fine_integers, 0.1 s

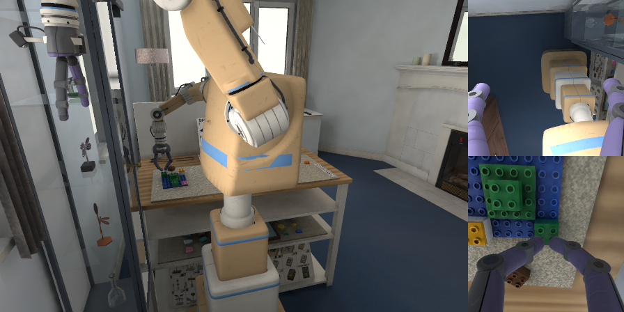R 265 -602 64, 0 0 -100, 100 6 0, 4, tips 0 -10 146, 0 10 147. L 397 183 545, 4 0 -100, 0 -100 0, 126, tips 0 75 146, 0 -74 147. Base. Camera 213 794 641, -23 -91 -35, -97 24 -1
26543,-60239,6395,21533,22797,-20,365,0,-995,14569,0,1030,14668,39734,18272,54501,-31405,3,-688,12610,0,7454,14602,0,-7407,14654,0,0,0

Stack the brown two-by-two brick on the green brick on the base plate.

26182,-60902,6798,22037,22334,-22,1206,0,-1695,14569,0,1630,14668,39742,18234,54500,-31401,4,-709,12610,0,7454,14602,0,-7407,14654,8,-1,0
